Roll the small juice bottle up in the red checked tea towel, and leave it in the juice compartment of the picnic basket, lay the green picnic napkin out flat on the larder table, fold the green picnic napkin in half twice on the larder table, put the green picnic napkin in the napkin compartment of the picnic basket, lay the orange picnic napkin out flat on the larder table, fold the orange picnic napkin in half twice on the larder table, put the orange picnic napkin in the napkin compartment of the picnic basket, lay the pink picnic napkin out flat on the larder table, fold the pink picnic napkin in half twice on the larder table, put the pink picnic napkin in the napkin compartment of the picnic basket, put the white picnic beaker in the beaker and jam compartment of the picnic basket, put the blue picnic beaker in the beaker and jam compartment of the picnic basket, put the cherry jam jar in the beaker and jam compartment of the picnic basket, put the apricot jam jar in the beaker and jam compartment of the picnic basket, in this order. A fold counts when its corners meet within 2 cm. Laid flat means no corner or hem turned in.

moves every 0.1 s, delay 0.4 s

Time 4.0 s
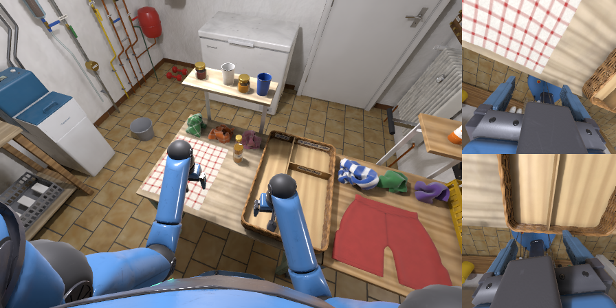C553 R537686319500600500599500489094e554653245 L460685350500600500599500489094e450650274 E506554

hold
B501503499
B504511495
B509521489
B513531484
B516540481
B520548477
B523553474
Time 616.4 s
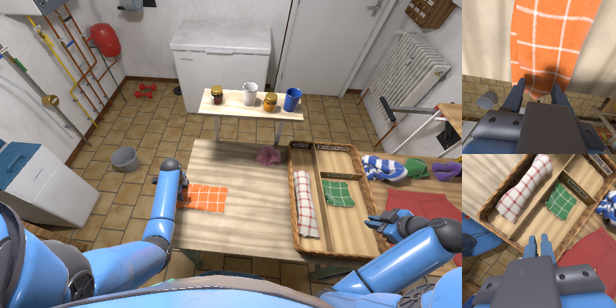C553 R619672307490591541573479565012e562652247 L443723358500600499489499401055e446649280 E506554

hold
hold
hold
L500500499
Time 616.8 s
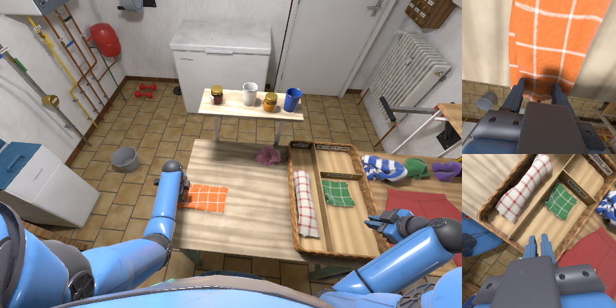C553 R619672307490591541573479565012e562652247 L443726359500600500489500401055e446649281 E506554

hold
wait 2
L499501500
L499503500
L500504500
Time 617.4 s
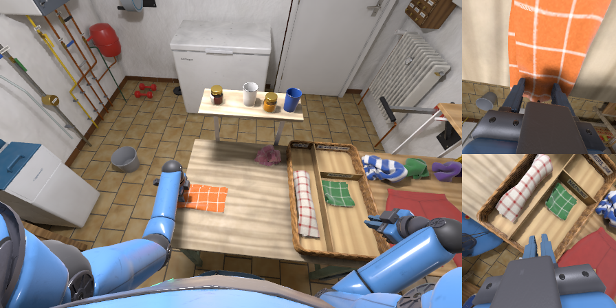C553 R619672307490591541573479565012e562652247 L443726358500600500489500401055e446649280 E506554

L500503500
L500502500
L500503499
L500502499
hold
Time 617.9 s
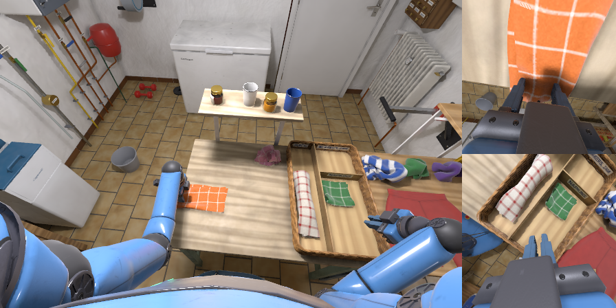C553 R619672307490591541573479565012e562652247 L443727358500600500489500401055e446649281 E506554

hold
hold
hold
hold
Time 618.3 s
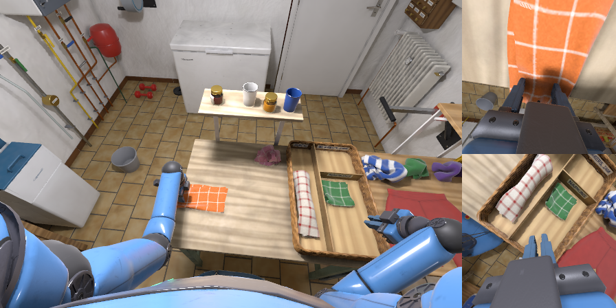C553 R619672307490591541573479565012e561652247 L443727359500600500489500401055e446649281 E506554

L501502500
L502502502
L503502503
L503502504
L503502504
L504502504500500499500
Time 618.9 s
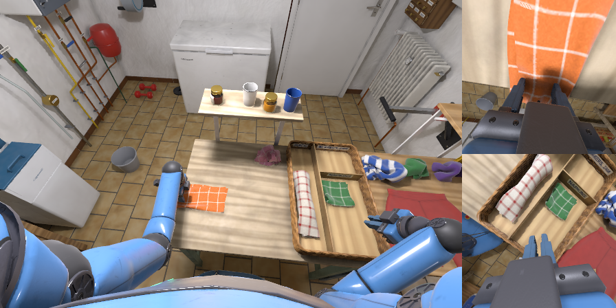C553 R619672307490591541573479565012e562652247 L443727359500600500489500401055e446649281 E506554

L504502504
L503502504
L503501503
hold
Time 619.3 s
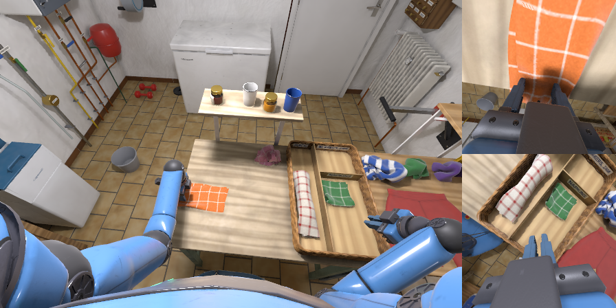C553 R619672307490591541573479565012e561652247 L445727361500600500489500401055e446648283 E506554

L501502501
hold
hold
L500502500500500500513
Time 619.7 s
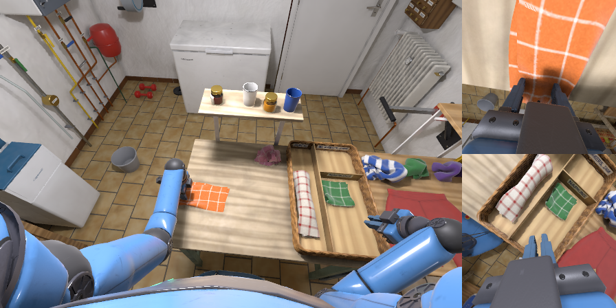C553 R619672307490591541573479565012e562652247 L446727362501600500489500401055e447648284 E506554

hold
hold
hold
hold
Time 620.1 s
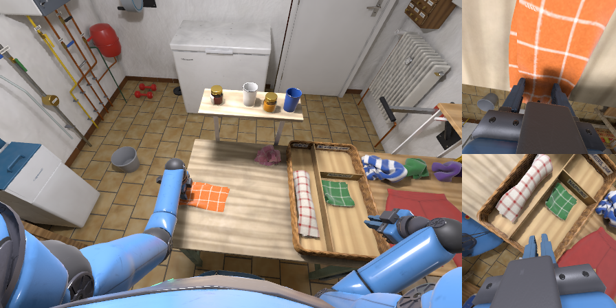C553 R619672307490591541573479565012e562652247 L446727362501600500489500401055e447648285 E506554

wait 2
L499502498
L497502496
L496503496
R500499500 L496503496
L496503495
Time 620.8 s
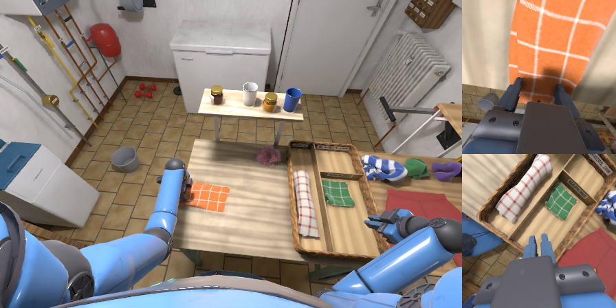C553 R619672307490591541573479565012e561652247 L446727362501600500489500401068e447648285 E506554

L496502495
L496503496
hold
hold
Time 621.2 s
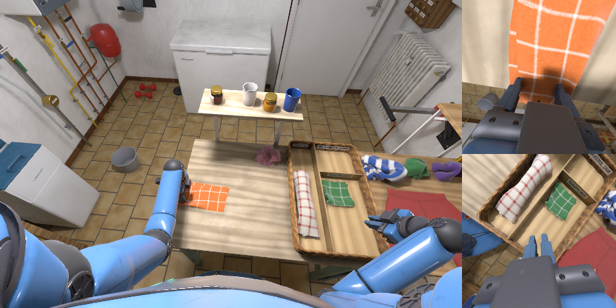C553 R619672307490591541573479565012e561652247 L444727361501600500489500401068e446648283 E506554

L499502498
hold
hold
hold
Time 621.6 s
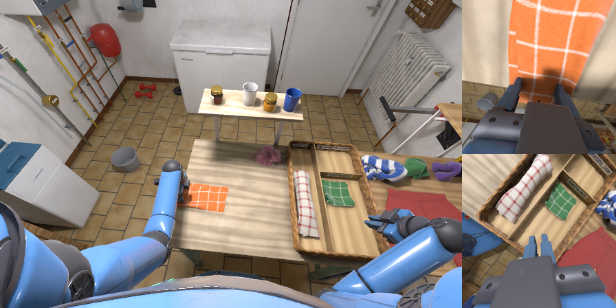C553 R619672307490591541573479565012e562652247 L443727360501600500489500401068e446648282 E506554

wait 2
L499500499
L499495499
L499488499499499500500
L499484499499497498500
L498484499498495496500
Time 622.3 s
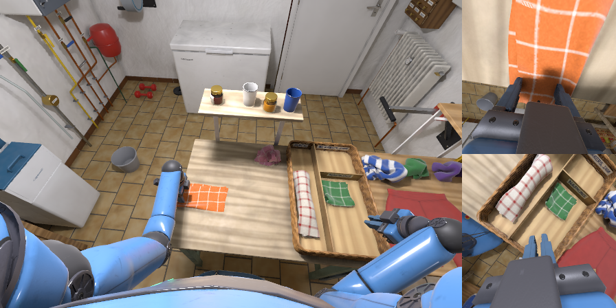C553 R619672307490591541573479565012e562652247 L443727360501600500489500401068e446648282 E506554

L497486498496493495500
L495489498494490493500
L494490498494488491500
L493491498494487490500
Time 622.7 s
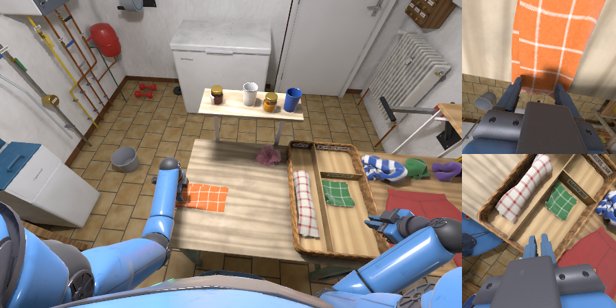C553 R619672307490591541573479565012e562652247 L443722359503600499492499400068e446649281 E506554

L493491497493487490500
L494491497493487491500
L495491497493487491500
L495491498493488491500
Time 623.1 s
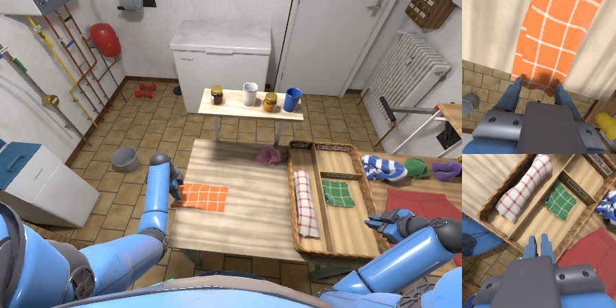C553 R619672307490591541573479565012e562652247 L440716358517598492510490401068e442647285 E506554

L494492499494488491500
L495493498494488491500
R500500500 L495491498494488491500
L494490499494487491500
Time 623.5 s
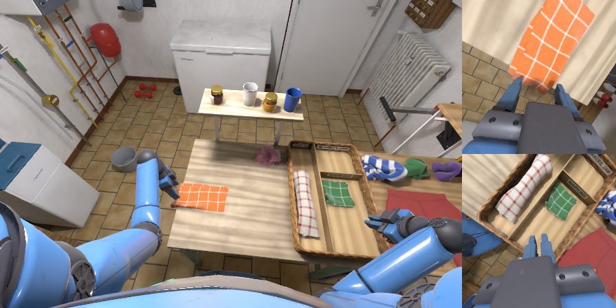C553 R619672307490591541573479565012e562652247 L437713357531594487526478406068e439646288 E506554

L494491499494487490500
L495492499493487490500
L496494498493487491500
L497495499494487491500
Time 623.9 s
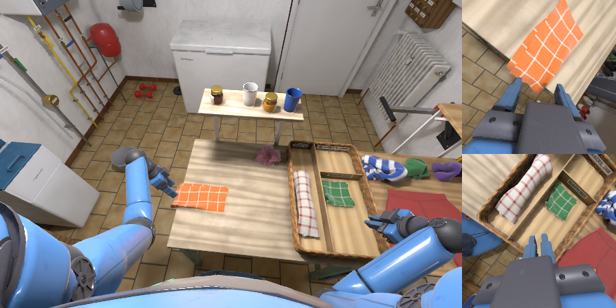C553 R619672307490591541573479565012e562652247 L435709357547587485539465415068e435644290 E506554

L497496499494487490500
L497497499493488490500
L497498499494488491500
L497497500494488492500
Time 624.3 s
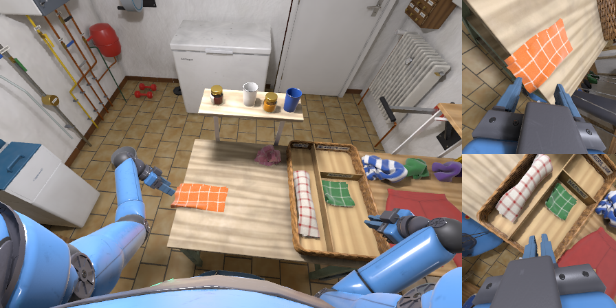C553 R619672307490591541573479565012e562652247 L433706356561578488549450428068e430643292 E506554

L497497499494488491500
L497497500494487491500
L497497500494487491500
L496496499494487490500
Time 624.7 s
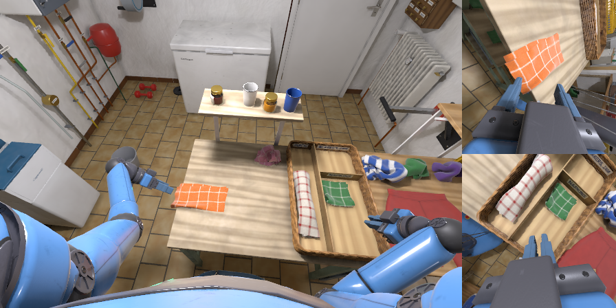C553 R619672307490591541573479565012e562652247 L431705356574567494553437444068e426641293 E506554

L496496499493487490500
L496497500493487491500
L496497500494487491500
L496497500494487491500
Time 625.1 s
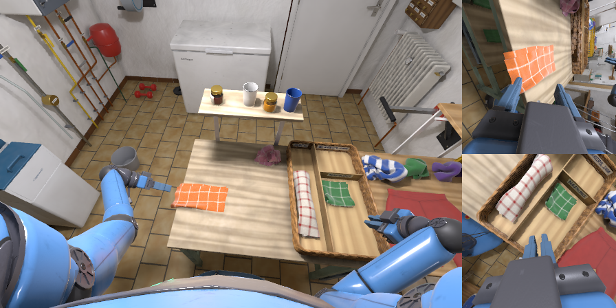C553 R619672307490591541573479565012e562652247 L430704356583556503553424461068e423641292 E506554

L496497500494488491500
L496497500495489492500
L497497500496491493500
L497498499496493495500
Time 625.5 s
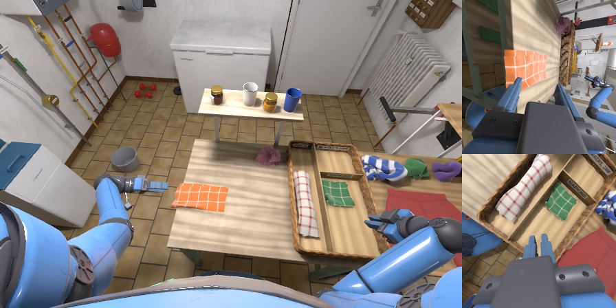C553 R619672307490591541573479565012e562652247 L428702356588544516547414480068e421641290 E506554

L498499499498496497500
hold
hold
R500502500 L500502500499500500500
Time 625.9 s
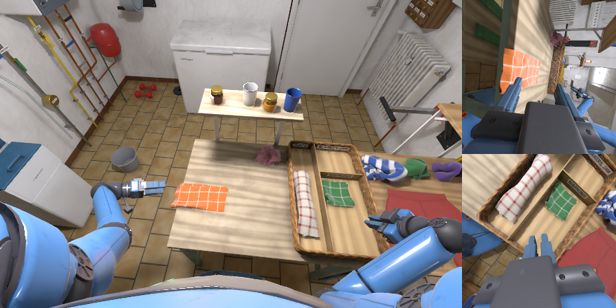C553 R619672307490591541573479565012e562652247 L426701356589535527538408495068e420642286 E506554

R500507500e500508500 L500508500e500508500
R500515500e501517500 L500515500e501517499
R500521500e500521500 L500521500e500521500
R500525500e498521499 L500525500e497519503
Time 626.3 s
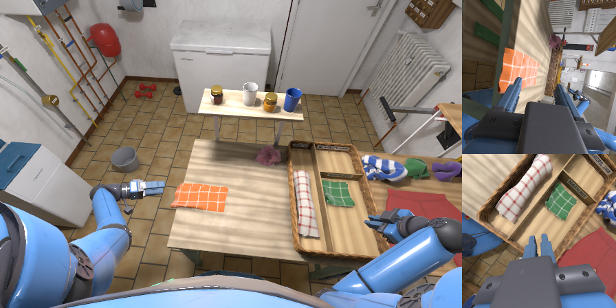C553 R619672307490591541573479565012e562652247 L426701356590534528537407496068e420643286 E506554

R500525500e498521499 L500525500e498519502
R500522500e499521500 L500522500e499520501
R500520500e500520500 L500520500e500520500
R500519499e500520500 L500519500e500520500
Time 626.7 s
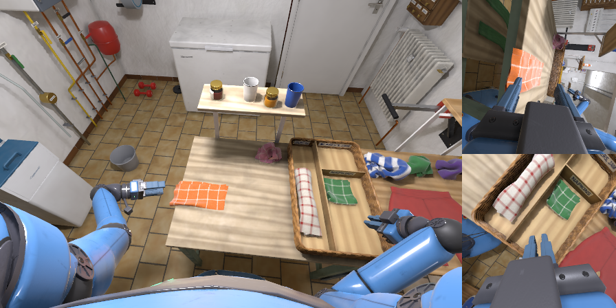C553 R619673307490591541573479565012e562651247 L426702356590534528537407496068e420641287 E506554

R500518499e500520500 L500518500e501521499
R500518500e501520501 L500517500e501522498
R500514500e503520502 L500514500e503523496
R500506500e502512501 L500507500e503514497
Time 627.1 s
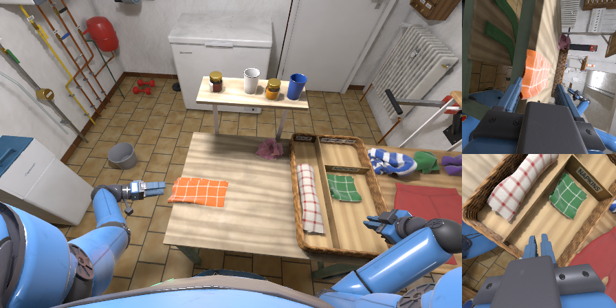C553 R619674307490591541573479565012e561651247 L426703356590534528537407496068e419641287 E506554

hold
hold
hold
hold
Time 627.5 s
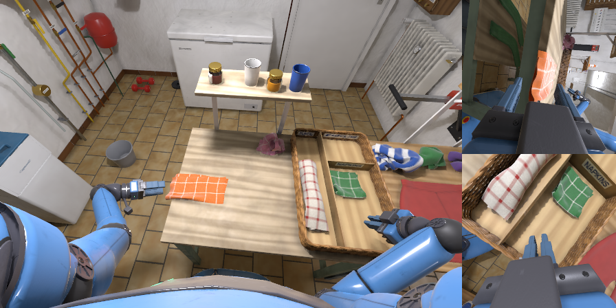C553 R619672307490591541573479565012e562651247 L426701356590535528537407496068e420641286 E506554

L502502501500500500493
L504504502500500499500
L507505502500500498500
L509506502500500498504
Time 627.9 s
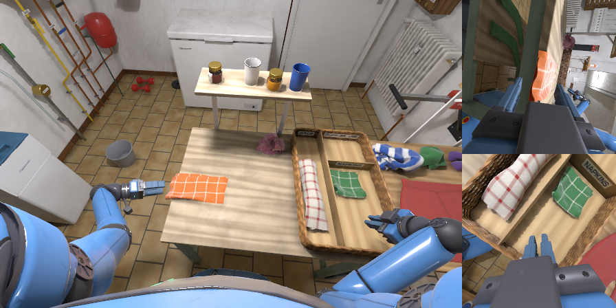C553 R619672307490591541573479565012e562652247 L426701356590535528537407496068e420642286 E506554

L511505503
L512504504500499499493
L514502503
L514501502
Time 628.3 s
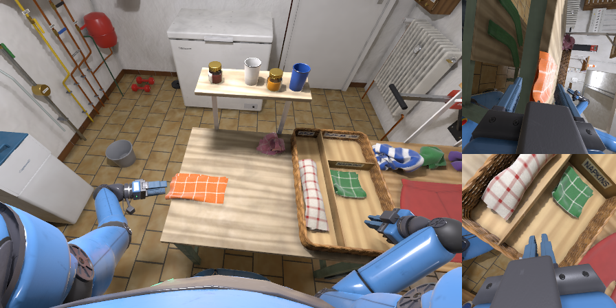C553 R619672307490591541573479565012e562652247 L428703356590533528535406496064e420642287 E506554

L512498502500500500496
L509495502
L505492501
L501489500
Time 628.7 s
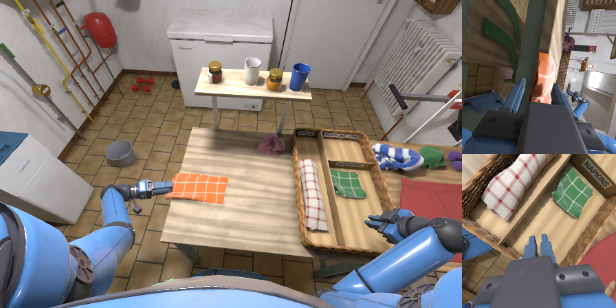C553 R619672307490591541573479565012e562652247 L434704358590532529534406497054e422642288 E506554

L500490500
L500493500
L500496500
hold
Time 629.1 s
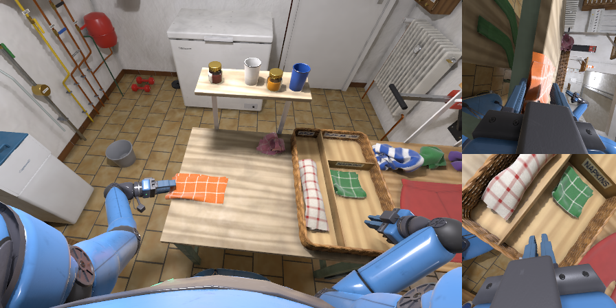C553 R619672307490591541573479565012e562652247 L437702359590532529534406497050e425645285 E506554

hold
hold
L500500500500500500493
hold
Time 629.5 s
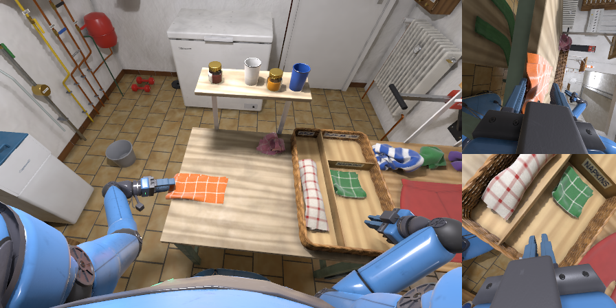C553 R619672307490591541573479565012e562652247 L437699359591532529534406497050e427645283 E506554

L499500500
L499500499500500500493
L499501499500500500493
L499501500500500500493
L498501500500500500493
R500500500 L498501500500500500493
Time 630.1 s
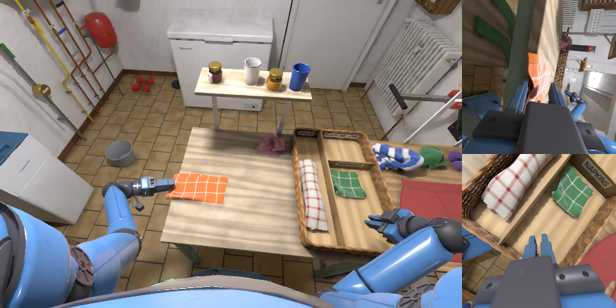C553 R619672307490591541573479565012e562652247 L437699359591532529534406497039e426645284 E506554

L499501500500500500493
L499501501500500500493
L499500501500500500493
L500500500500500500493
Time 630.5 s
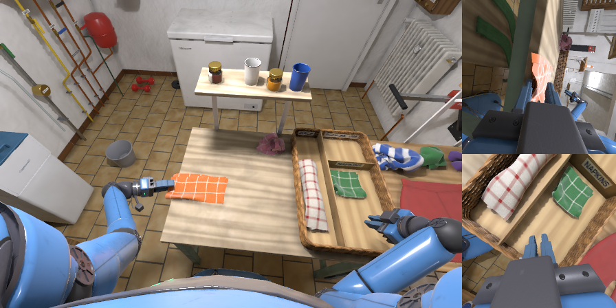C553 R619672307490591541573479565012e562652247 L436700359591531529534406497025e426645284 E506554

L500500499500500500494
L500500499500500500496
L500500500500500500497
L500500500500500500497
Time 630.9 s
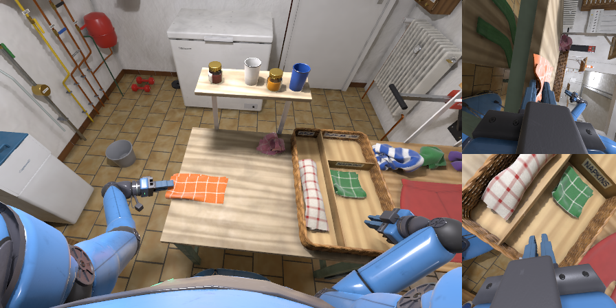C553 R619672307490591541573479565012e562652247 L436700359591531529534406497011e425645285 E506554

hold
hold
L501499500
L501498500501500501504
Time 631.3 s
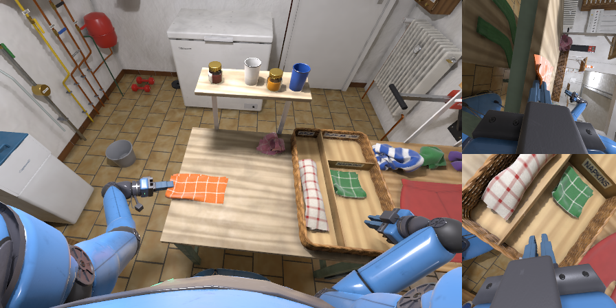C553 R619672307490591541573479565012e562652247 L436700359591531529534406497002e425645285 E506554

L502494500501500504500
L503490500500500506500
L505486500501501508500
L506484500501501510500
L508483500501500512500
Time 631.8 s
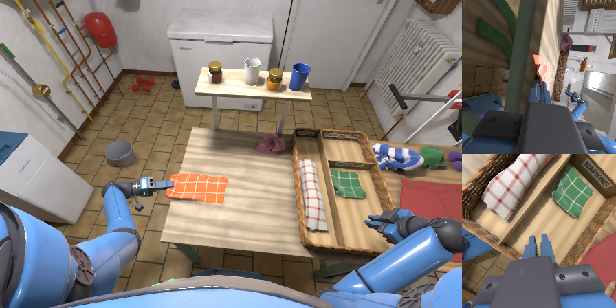C553 R619672307490591541573479565012e562652247 L436700359590533529535406496002e426645284 E506554

L509483499502500514500
L510485499502500514500
L511486499501500514500
L512487499501500515500
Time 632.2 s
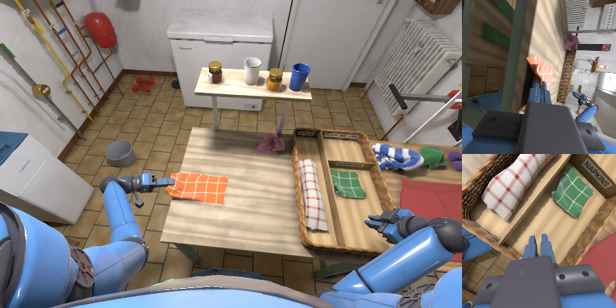C553 R619672307490591541573479565012e562652247 L439693359585545529548413495002e431648278 E506554

L512488500502500515500
L512489499502500515500
L512490499502500515500
L513492499502500514500
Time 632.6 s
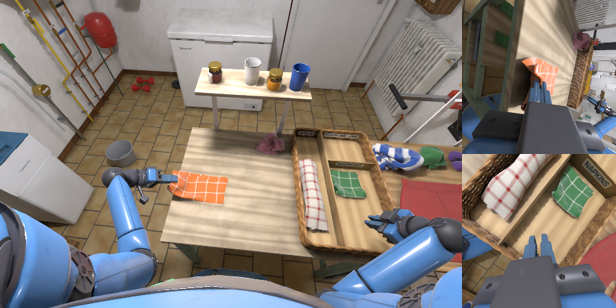C553 R619672307490591541573479565012e562652247 L444686358570564530569428493002e440651270 E506554

L513494498501500514500
L513495499501500514500
L514496499501500514500
L515496499501500515500
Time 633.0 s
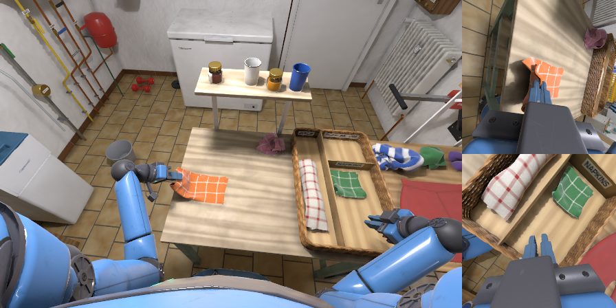C553 R619672307490591541573479565012e562652247 L449682358556576532582444491002e443652266 E506554

L515495499502500515500
L514496499502500515500
L514497499501500515500
L514498499501500515500
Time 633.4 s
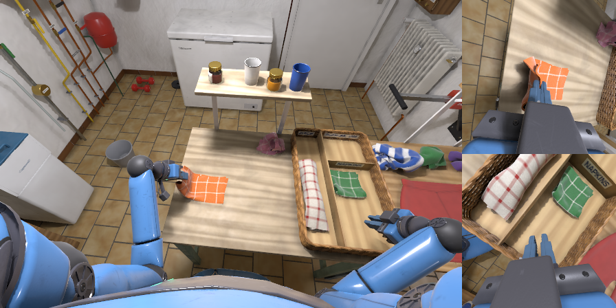C553 R619672307490591541573479565012e562652247 L456679357535587534594467490002e446652262 E506554

L514500499502501515500
L514502499502501515500
L514503499501500515500
L513503499501500514500
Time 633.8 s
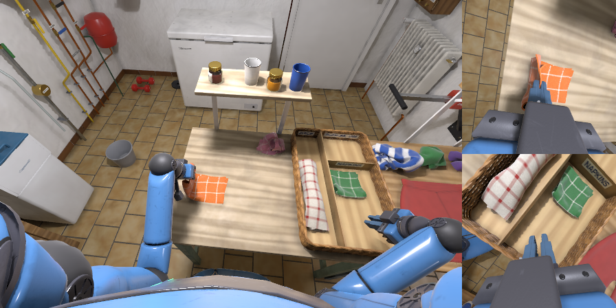C553 R619672307490591541573479565012e562652247 L462678357513592536599490490002e448652261 E506554

L512504499501500513500
L513503499502500514500
L514503499502500515500
L514505499501500515500
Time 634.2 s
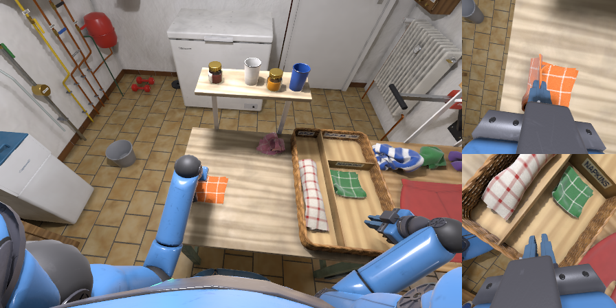C553 R619672307490591541573479565012e562652247 L468679356495592539599510489002e449652262 E506554

L514506498501500515500
L514507499502500515500
L513510499501500515500
L513511499501500515500
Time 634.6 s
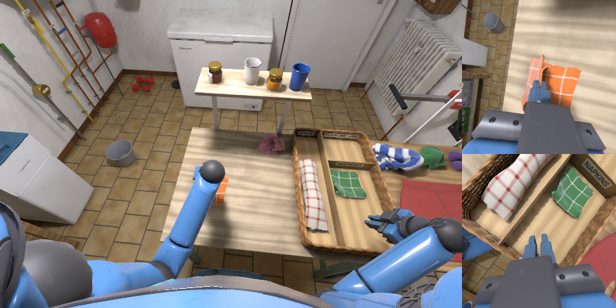C553 R619672307490591541573479565012e562652247 L474681356475587541594532490002e452652264 E506554

L514511499501500514500
L513512500502500513500
L512515500502500512500
L511516500501500511500
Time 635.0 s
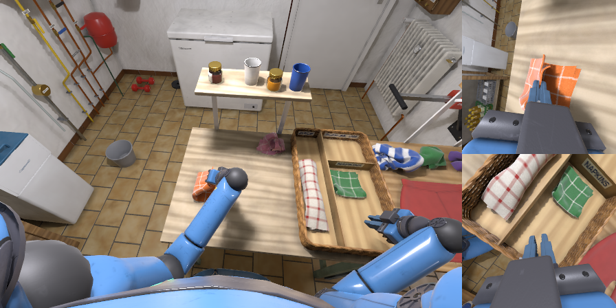C553 R619672307490591541573479565012e562652247 L480685355455578543584554491002e457651268 E506554

L509515500500500509500
L507513500500500506500
L505510499500501504500
L503506499
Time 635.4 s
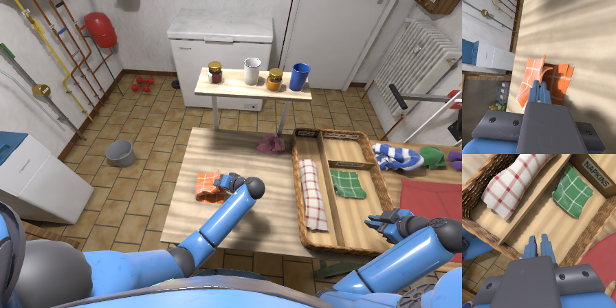C553 R619672307490591541573479565012e562652247 L486692355438565545570571493002e466649273 E506554

L501503500500500501500
hold
hold
hold
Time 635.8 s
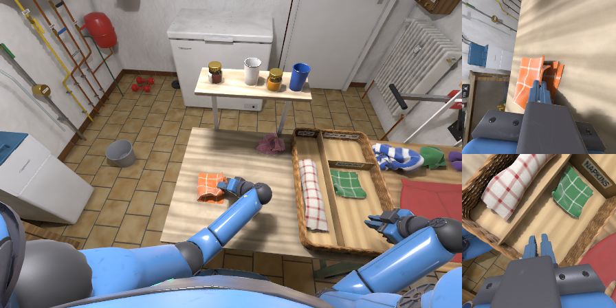C553 R619672307490591541573479565012e562652247 L488696355434560545565576493002e469648275 E506554

hold
L501500499
hold
L502500500
L503500500
L503500499
